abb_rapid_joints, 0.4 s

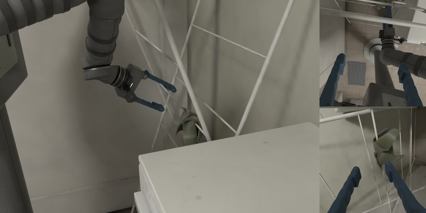R joints 111 -22 -132 104 -165 79 33, 501 191 919, 79 27 -55, -56 -6 -83, 59. L joints 127 51 -80 118 -105 143 -150, 330 218 1259, 0 0 -100, 16 -99 0, 124. Camera 404 -777 1328, 7 91 -41, 99 -10 -4
T_ROB_R: MoveAbsJ [110.9,-22.3,-132.5,104.3,-164.5,78.6,33.0], vmax, fine, tool0;
T_ROB_R: g_MoveTo 58.7;
T_ROB_L: MoveAbsJ [126.8,51.5,-79.8,118.4,-105.4,143.4,-150.4], vmax, fine, tool0;
T_ROB_L: g_MoveTo 124.0;

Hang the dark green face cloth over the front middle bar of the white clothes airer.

T_ROB_R: MoveAbsJ [112.2,-22.6,-131.8,106.5,-163.8,79.4,33.6], vmax, fine, tool0;
